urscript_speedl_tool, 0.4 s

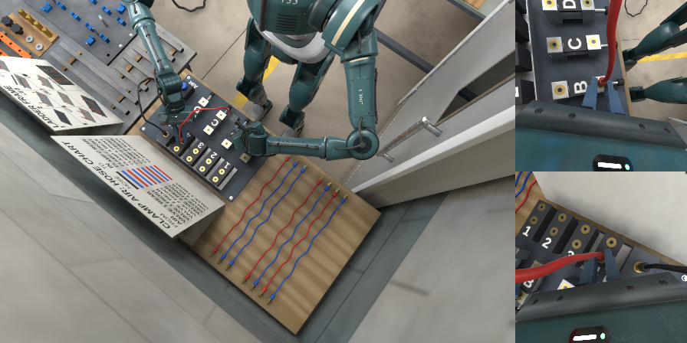R -272 1128 340, 2 79 -62, -100 0 -4, 14. L -67 1144 384, -32 80 51, 84 0 54, 14. Base. Camera 1208, 0 98 19, 100 0 0

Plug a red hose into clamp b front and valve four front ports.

speedl(in_tool([-0.006, 0.000, 0.008, 0.00, 0.00, 0.00]), a=5) # right
rq_move(255) # right
speedl(in_tool([-0.008, -0.002, 0.013, 0.00, 0.00, 0.00]), a=5) # left
rq_move(255) # left
set_base([0.000, 0.000, 0.000])
